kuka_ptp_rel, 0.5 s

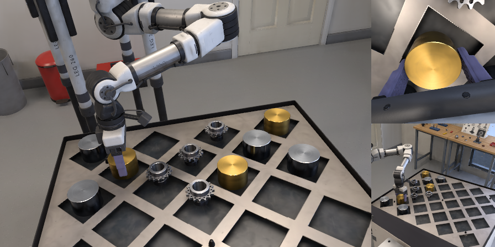R joints -35 96 93 126 93 81 22, 605 -196 37, 11 -5 -99, 90 -41 12, 75. Torso joints 681. Base. Camera 1230 -342 676, -66 37 -65, 55 83 -8

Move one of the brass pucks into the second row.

PTP_REL {A1 -0.20, A2 -0.25, A3 0.60, A4 0.77, A5 0.67, A6 -0.31, A7 -0.61}
GRIP(64.5)
